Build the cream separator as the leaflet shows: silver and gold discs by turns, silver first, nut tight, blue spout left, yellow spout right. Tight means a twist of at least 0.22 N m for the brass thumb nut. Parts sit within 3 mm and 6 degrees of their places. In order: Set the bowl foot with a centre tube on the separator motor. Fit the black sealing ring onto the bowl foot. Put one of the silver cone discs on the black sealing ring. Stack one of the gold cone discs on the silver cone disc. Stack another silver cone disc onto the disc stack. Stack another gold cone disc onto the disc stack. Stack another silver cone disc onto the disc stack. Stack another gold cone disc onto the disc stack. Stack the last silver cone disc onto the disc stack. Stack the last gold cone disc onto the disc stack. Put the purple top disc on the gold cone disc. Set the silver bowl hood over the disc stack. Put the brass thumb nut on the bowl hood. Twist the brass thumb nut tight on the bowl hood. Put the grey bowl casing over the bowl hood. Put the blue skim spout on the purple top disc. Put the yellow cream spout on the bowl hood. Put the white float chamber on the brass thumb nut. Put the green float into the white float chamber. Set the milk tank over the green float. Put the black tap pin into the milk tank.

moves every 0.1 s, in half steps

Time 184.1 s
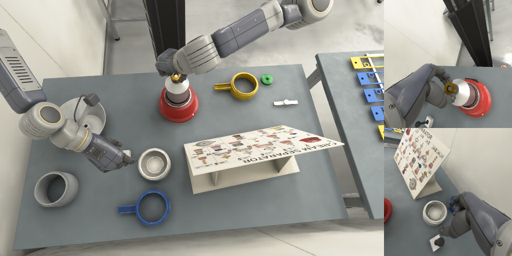C570 R454654286519596520572501431034t515513625i515581626m506543574r490540566l478539560e381576349 L491642348500600499563499423029t515476624i524433625m506432625r490458556l478458551e571591363

L503500503500616500500e406452437
L501500504499616499500t500477494m499512496r500499499
L501500504499612499500e409458461
L501498504501574499500
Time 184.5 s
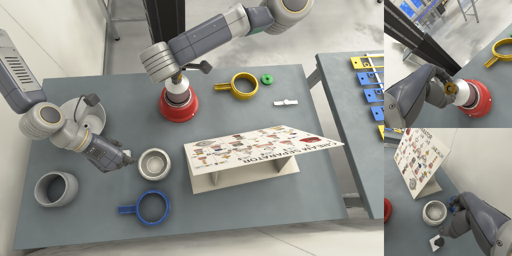C570 R454654286519596520572501431034t515513625i515581626m506543574r490540566l478539560e381576349 L491642348499600499482499402029t515477624i524433625m505433625r490457556l478458551e552581352

L501498504501530499500
L503500503
hold
hold
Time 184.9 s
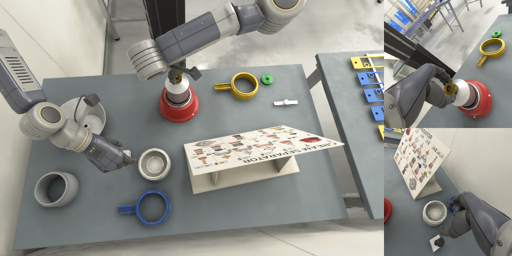C570 R454654286519596520572501431034t515513625i515581626m506543574r490540566l478539560e381576349 L492642348500600500469500405029t515477624i524433625m505433625r490457556l478458551e549580351

L501500504500494500500t500480495i499510498m501509497
L501500504500484500500t500491498i500504499m500504499
L501500504500448500500t500501500i500499500m500499500
L501500504500412500500t501502500i499498500m499498500e567528524
